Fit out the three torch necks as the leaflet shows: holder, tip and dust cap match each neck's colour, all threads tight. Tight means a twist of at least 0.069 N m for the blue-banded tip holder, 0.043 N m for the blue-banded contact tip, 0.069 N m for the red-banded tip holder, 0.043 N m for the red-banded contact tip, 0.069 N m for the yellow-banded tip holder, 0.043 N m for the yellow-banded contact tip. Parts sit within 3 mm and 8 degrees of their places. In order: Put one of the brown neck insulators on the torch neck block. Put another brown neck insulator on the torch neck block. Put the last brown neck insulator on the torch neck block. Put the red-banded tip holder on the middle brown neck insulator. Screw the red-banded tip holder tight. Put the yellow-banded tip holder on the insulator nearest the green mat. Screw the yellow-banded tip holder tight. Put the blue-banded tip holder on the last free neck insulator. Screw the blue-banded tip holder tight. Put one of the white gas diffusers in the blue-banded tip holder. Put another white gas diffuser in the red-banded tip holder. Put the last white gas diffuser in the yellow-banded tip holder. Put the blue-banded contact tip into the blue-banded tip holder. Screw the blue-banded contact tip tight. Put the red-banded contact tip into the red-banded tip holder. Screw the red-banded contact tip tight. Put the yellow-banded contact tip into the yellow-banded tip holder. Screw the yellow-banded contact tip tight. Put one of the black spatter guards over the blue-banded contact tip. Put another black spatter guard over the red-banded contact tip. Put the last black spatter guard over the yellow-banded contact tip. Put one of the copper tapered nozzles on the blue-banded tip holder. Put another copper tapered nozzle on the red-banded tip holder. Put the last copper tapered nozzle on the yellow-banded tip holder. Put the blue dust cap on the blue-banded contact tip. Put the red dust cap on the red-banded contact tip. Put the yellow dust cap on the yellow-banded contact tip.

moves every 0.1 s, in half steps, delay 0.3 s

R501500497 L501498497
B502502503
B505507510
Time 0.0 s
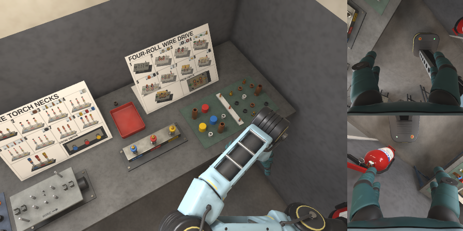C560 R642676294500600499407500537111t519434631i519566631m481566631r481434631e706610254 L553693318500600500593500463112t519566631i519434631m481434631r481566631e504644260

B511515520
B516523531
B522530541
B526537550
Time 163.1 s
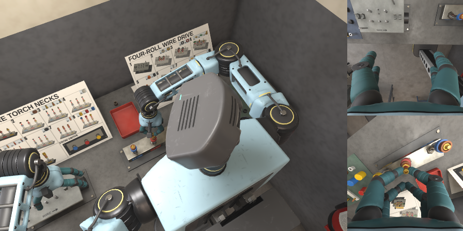C560 R476736367501600500400501497004t519491631i519512631m481505630r481495630e545668397 L415693296501600500587499549112t519566631i519434631m481434631r481566631e429643221

R505498498500516500500
R508498499500532500500
R510498498500544500500
R512498497501550502500
R511498495501552502500
R511498495500552500500
R511498495500552500500
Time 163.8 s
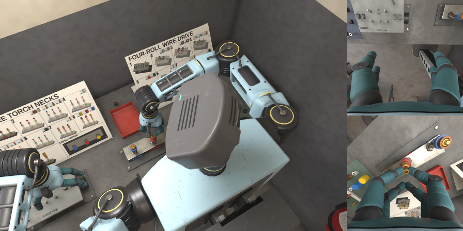C560 R477736367501600500401501513004t518491630i519512631m481505630r481495630e546668397 L415693296501600500587499549112t519566631i519434631m481434631r481566631e429643221

R511498495500550500500
R511498495500550500500
R508498494500550500500
R508498494500552500500
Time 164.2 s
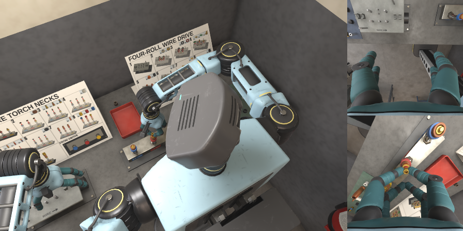C560 R478736366500600500409500541004t518492630i519512631m481505630r481495630e547668397 L415693296501600500587499549112t519566631i519434631m481434631r481566631e429643221

R508498492500552500500
R508498492500552500500
R508498492500552500500
R508498492501550502500
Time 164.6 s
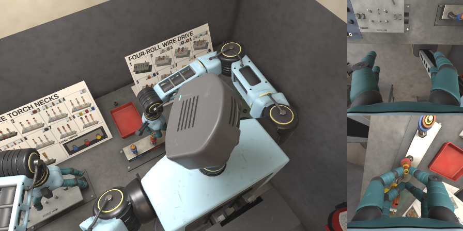C560 R479736365501600500426500568004t518492630i519512631m481505630r481495630e547669398 L415693296501600500587499549112t519566631i519434631m481434631r481566631e429643221

R508498492501550502500
R507498490499552503500t501514494i500478489m500482490r500518490
R505498491498552501500t501509497i500485494m500489495r500511495
R503498492498552501500t501511496i500483492m500487493r500513493
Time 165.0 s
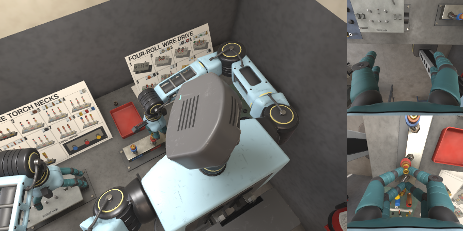C560 R480736364500600500445500584004t518492630i519512631m481505630r481495630e547669398 L415693296501600500587499549112t519566631i519434631m481434631r481566631e429643221

R500498491500552500500t501513494i499480490m500484491r500516491
R500498491500552500500t501515493i499478489m500482490r500518489
R498498490500552500500t501516492i499476488m500480488r500521488
R498498490500550500500t501517491i499475487m500479487r500521487
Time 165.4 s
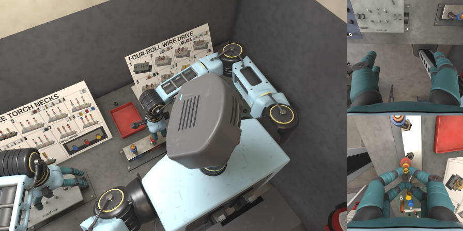C560 R481736363500600500471500596004t518492631i519512631m481506630r481495630e548670398 L415693296500600500587500549112t519566631i519434631m481434631r481566631e429643221

R498498490501550502500i499476487
R498498490501552502500i499476487
R496498491501552502500
R496498491501552502500e492498497
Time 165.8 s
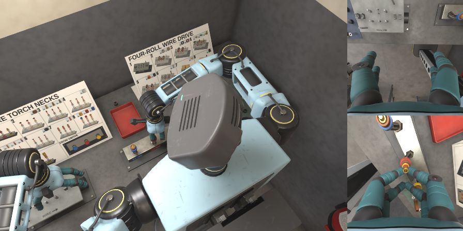C560 R481736361500600500503500600003t517492631i519511631m481505630r481495630e547671397 L415693296500600500587500549112t519566631i519434631m481434631r481566631e429643221

R492498492501552502500i499476487
R490498493500552500500t502515492i499477487
R490498493500552500500i498477487
R491500495501552502500i498477487
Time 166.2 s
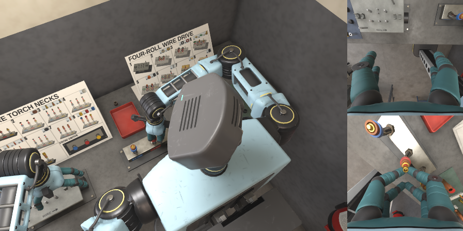C560 R481736360500600500528500596001t517494630i519510631m481505630r481495630e546671397 L416693296500600500587500549112t519566631i519434631m481434631r481566631e429643221

R489498496501550502500t502513493i498477487
R487498499501550502500
R485498500501550502500
R482500504501552502500i500482490m500478487r500522487
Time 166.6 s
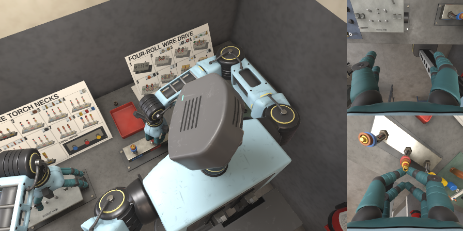C560 R481736358500600500555500584000t517497628i519507629m481505630r481495630e545672397 L416693296500600500587500549112t519566631i519434631m481434631r481566631e429643221

R482500504501552502500i500481489
R483502505500552500500
R485502505500552500500
R484502507500552500500
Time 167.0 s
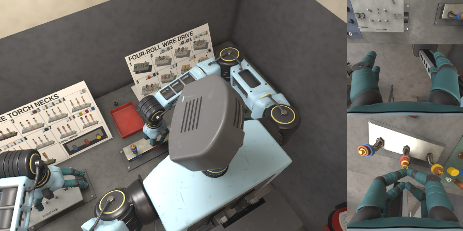C560 R480736357500600500578500562000t517501626i519507630m481505630r481495630e544673396 L416693295500600500587500549112t519566631i519434631m481434631r481566631e429643221

R484502507501550502500
R484502507501550502500
R484502509501550502500
R485502511502550499500t502506497
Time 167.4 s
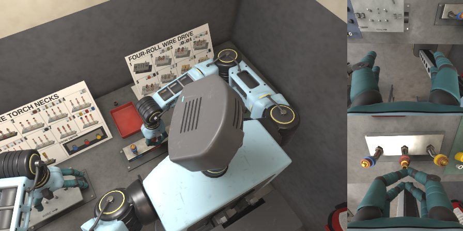C560 R478736356500600500591500540000t517501626i519507630m481505630r481495630e543674395 L416693295500600500587500549112t519566631i519434631m481434631r481566631e429643221

R485502511502552499500
R486502513500552500500
R487502515501552502500
R488502516501550502500i500479488
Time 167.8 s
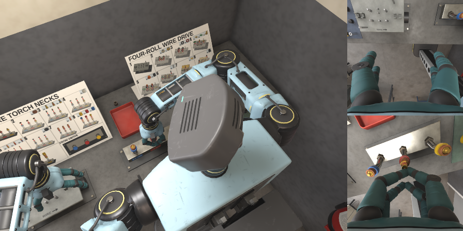C560 R477736355500600500599500514000t517502626i519508630m481505630r481495630e541675395 L416693295500600500587499549112t519566631i519434631m481434631r481566631e429643221

R488502518501548502500
R492502517500534500500
R495504518500520500500
hold
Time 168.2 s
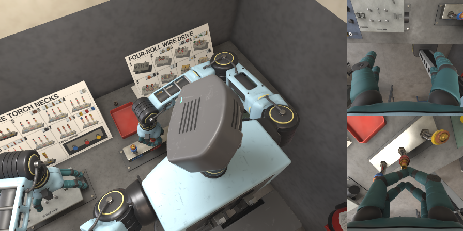C560 R475736355500600501599500485000t517503626i519508630m481505630r481495630e541676394 L415693295500600500587499549112t519566631i519434631m481434631r481566631e429643221

hold
hold
R501504513
R501504508
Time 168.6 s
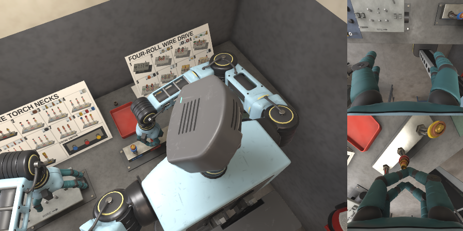C560 R474736355500600501596500472000t517503625i519508630m481505630r481495630e541676394 L415693295500600501587499549112t519566631i519434631m481434631r481566631e429643221

R501502506500500500500
hold
hold
hold
hold
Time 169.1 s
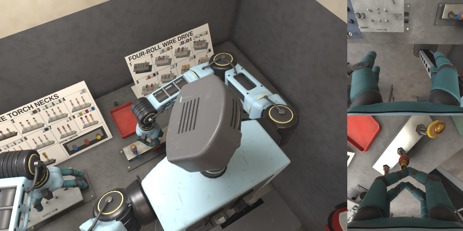C560 R474736355500600501596500472000t517502626i519508630m481505630r481495630e540676394 L415693296500600500587499549112t519566631i519434631m481434631r481566631e429643222

R501500502500500500500
hold
Rt501506497
hold
R503500501500500500500
hold
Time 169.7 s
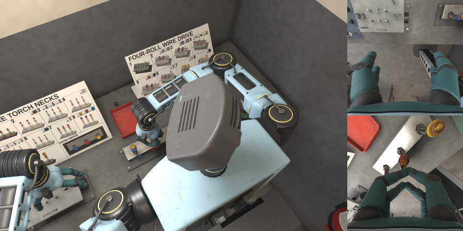C560 R474736355500600501596500471000t518502626i519508630m481505630r481495630e540676394 L415693296501600500587499549112t519566631i519434631m481434631r481566631e429643221

hold
hold
R502500499500500500500
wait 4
Rt501503498i500482490m500482489r500518489
Rt501493502i500495496m500495496r500505496
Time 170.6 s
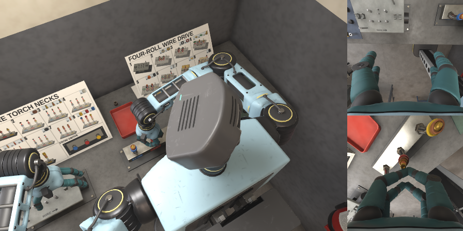C560 R474736355500600501596500471000t518502626i519508630m481505630r481495630e540676394 L415693296501600500587499549112t519566631i519434631m481434631r481566631e429643221

Rt501482504i500508500m500510500r500490500
Rt501479505i500512502m500514502r500485502
Rt501479505i500511502m500513502r500487502
Rt500488502r500491501
Rt500497500
Rt500501500
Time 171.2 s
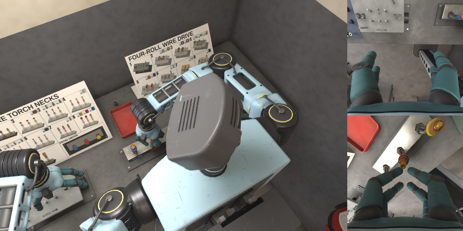C560 R474736355500600501596500471018t519482631i519516631m481516631r481484631e540676394 L415693296501600500587499549112t519566631i519434631m481434631r481566631e429643221

Rt500502500i500501500
hold
hold
R501502508500498500500
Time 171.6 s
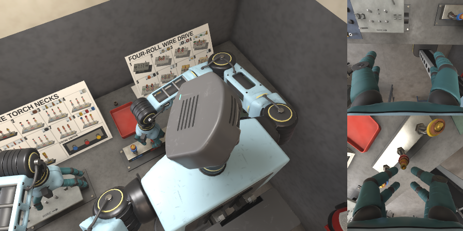C560 R474736355500600501596500471024t519479631i519519631m481520631r481480631e540676394 L415693296501600500587499549112t519566631i519434631m481434631r481566631e429643221

R500504515500496500500
R499504518
R500502515
R500500511
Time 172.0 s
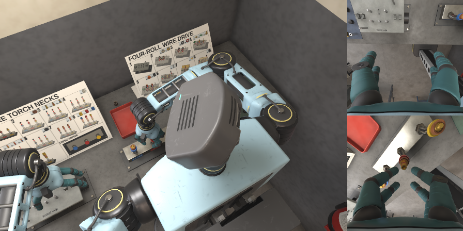C560 R474736356500600501596500472024t519480631i519520631m481520631r481480631e540676394 L415693296501600500587499549112t519566631i519434631m481434631r481566631e429643221

R501500508
hold
hold
hold
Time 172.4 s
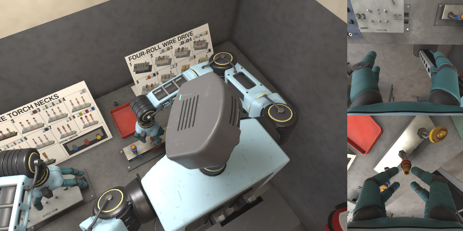C560 R473736358500600500596500472024t519480631i519520631m481520631r481480631e541676394 L415693296501600500587499549112t519566631i519434631m481434631r481566631e429643221

hold
R505498496
R504498494t500505500i500495500m500495500r500504500
hold
Rt500505500i500495500m500495500r500504500
R504500498t500505500i500495500m500495500r500504500
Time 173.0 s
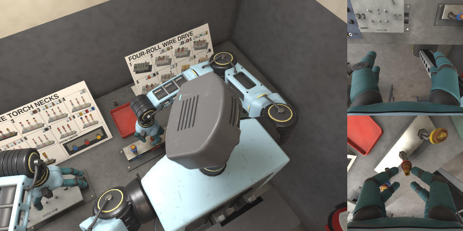C560 R473736358500600501596500472024t519480631i519520631m481520631r481480631e541676394 L415693296501600500587499549112t519566631i519434631m481434631r481566631e429643221

Rt500505500i500495500m500495500r500504500
Rt500505500i500499500m500495500r500504500
Rt500505500i500501500m500495500r500504500
Rt500505500m500495500r500504500
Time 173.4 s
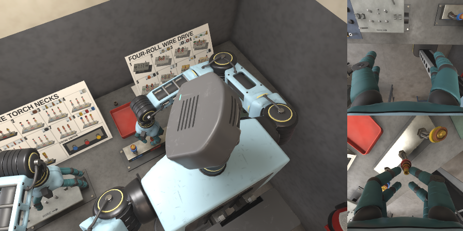C560 R474736358500600501596500472012t519486631i519515631m481514631r481485631e541676394 L415693296501600500587499549112t519566631i519434631m481434631r481566631e429643221

Rt500500499m500495500r500504500
Rt500499499m500495500r500504500
Rr500504500
Rr500504500
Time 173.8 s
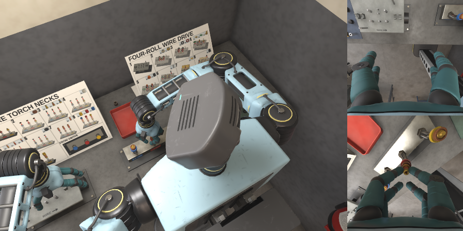C560 R473736358500600501596500472008t519491632i519516632m481507631r481490631e541676394 L415693296501600500587499549112t519566631i519434631m481434631r481566631e429643221

Ri500497499m500498499r500501499
Rt500511496i500482493m500483491r500516492
Rt500520489i500468482m500469479r500529481
Rt500526484i500461473m500463469r500537471
Rm500464470r500536472
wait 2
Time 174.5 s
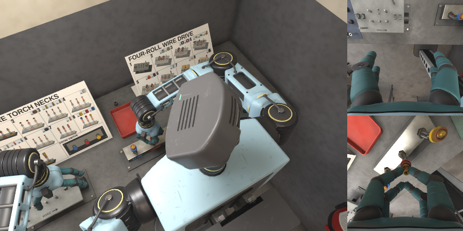C560 R474737358500600500596500472004t519492630i519512631m481503630r481494630e541676394 L415693296501600500587499549112t519566631i519434631m481434631r481566631e429643221

R502498499500508500500
R500498500500516500500
R500498500500522500500
R498498501501526502500
R500498500501526502500
R500498500501526502500t500521488i500465477m500467474r500533476
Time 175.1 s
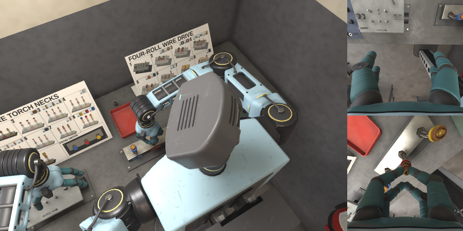C560 R473737358501600500594500465003t519492630i519512631m481503630r481494630e541677394 L415693296501600500587499549112t519566631i519434631m481434631r481566631e429643221

R498498501500526500500t500523486i500462473m500464470r500536472
R498498501500526500500
R498498501500526500500
R498498501500526500500
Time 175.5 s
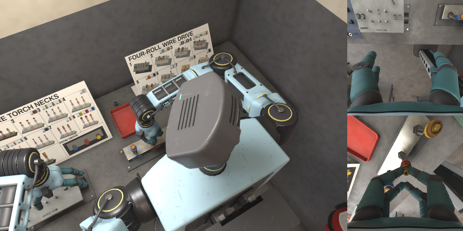C560 R473737359500600500587500451003t519492630i519512631m481503630r481493630e541677394 L415693296501600500587499549112t519566631i519434631m481434631r481566631e429643221

R498498501500526500500
R497498499501526502500
R497498499501520502500
hold
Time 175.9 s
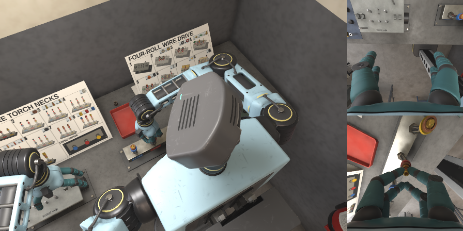C560 R473737359501600500580499440003t518492629i519512631m481503630r481494630e540677394 L415693296501600500587499549112t519566631i519434631m481434631r481566631e429643221

R502498499500498500500
hold
R504498498500496500500
R501498497
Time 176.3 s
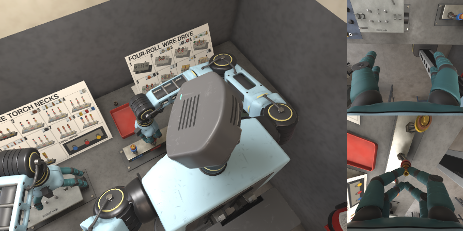C560 R472737359500600500576500435003t518492630i519512631m481503630r481494630e540678394 L415693296501600500587500549112t519566631i519434631m481434631r481566631e429643221

hold
hold
hold
hold
hold
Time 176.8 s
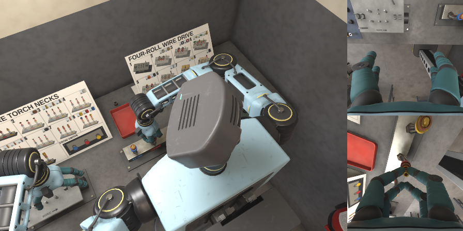C560 R473737360501600500577499436001t519493629i519511630m481503630r481494630e541678394 L415693296501600500587500549112t519566631i519434631m481434631r481566631e429643221

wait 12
R502498499500500500500
hold
hold
R501498497
R502498499
hold
hold
R501498497
hold
Rt499514491i500470477
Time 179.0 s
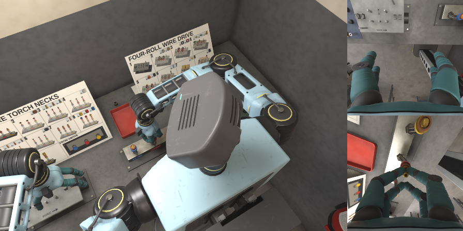C560 R473737360501600500577499436000t519494629i519510630m481503630r481494630e541678394 L415693296501600500587499549112t519566631i519434631m481434631r481566631e429643221

Ri500468476
Rt499513492i500470477m500465471r500536473
Rt499505497i500479486m500476482r500525483
Rt499491504i500498498m500498496r500504496
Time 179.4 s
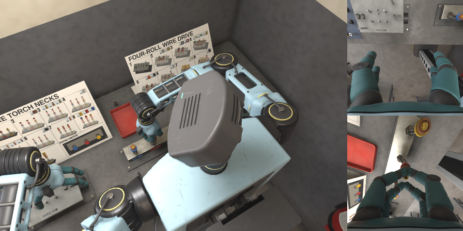C560 R474737361501600500577499436000t520502625i519506629m481503630r481494630e541678394 L415693297500600500587500549112t519566631i519434631m481434631r481566631e429643221

Rt499481506i500511502m500514501r500490501
Rt499480506i500515503m500514501r500489501
Rt499485504i500513503
Rt499494501r500494501
Rt500499500i500502500
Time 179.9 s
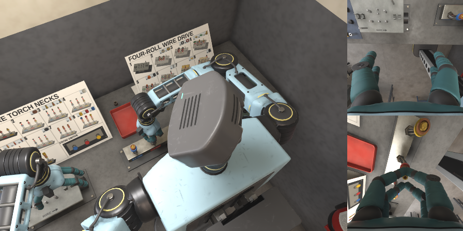C560 R474737360501600500577499436003t519490629i519510629m481509630r481490630e541678394 L416693296500600500587500549112t519566631i519434631m481434631r481566631e429643221

Rt500501500
hold
Rt500501500i500499500
hold
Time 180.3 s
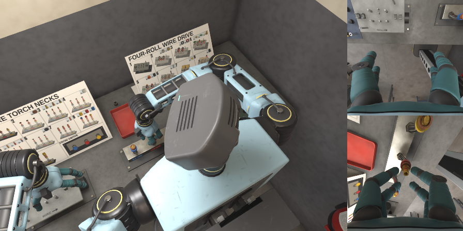C560 R473737360501600500577499436021t519481631i519519631m481518631r481483631e541678394 L415693296501600500587499549112t519566631i519434631m481434631r481566631e429643221

hold
hold
R502500499
R498498495
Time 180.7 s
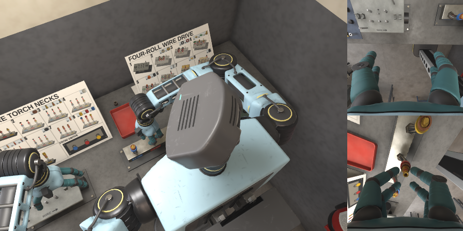C560 R473737359501600500577499436020t519482631i519518631m481518631r481482631e541678394 L415693296501600500587499549112t519566631i519434631m481434631r481566631e429643221

R495498489t500506500i500495500m500495500r500505500
R495498489501500502500
Ri500495500m500495500r500505500
R500498496t500506500i500495500m500495500r500505500
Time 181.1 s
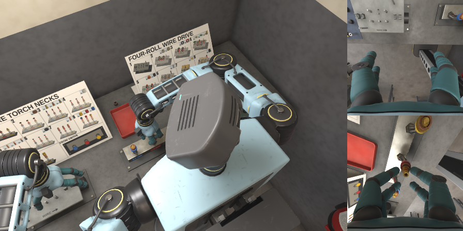C560 R472737359501600500577499436018t519483631i519517631m481517631r481483631e540678393 L415693296501600500587499549112t519566631i519434631m481434631r481566631e429643221

Rt500506500i500499500m500495500r500505500
Rt500506500m500495500r500505500
Rt500500499m500495500r500505500
Ri500500499m500495500r500505500
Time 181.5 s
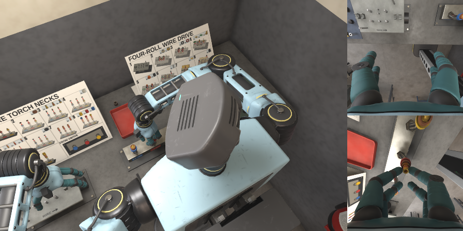C560 R472737358500600500577500436008t519489631i519513631m481512631r481488631e540678393 L415693296501600500587499549112t519566631i519434631m481434631r481566631e429643221

Rt500508496i500489496m500492496r500508496
Rt500519491i500474487m500478486r500522486
Rt500527484i500463476m500467474r500533474
Rt500528483i500462473m500465472r500534472
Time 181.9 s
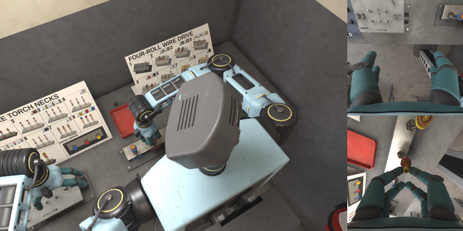C560 R472737358500600500577500436008t519490631i519514631m481507632r481493631e540678393 L415693296501600500587499549112t519566631i519434631m481434631r481566631e429643221

Rm500466473
Rt500525484r500533473
Rt501519487i500469476
hold
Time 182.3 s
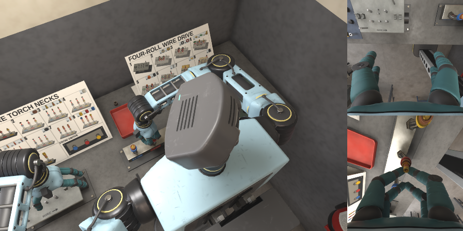C560 R471737358500600500577500436000t518495630i519510630m481505630r481495630e539678393 L415693296501600500587499549112t519566631i519434631m481434631r481566631e429643221

hold
hold
hold
R504500500500500500500
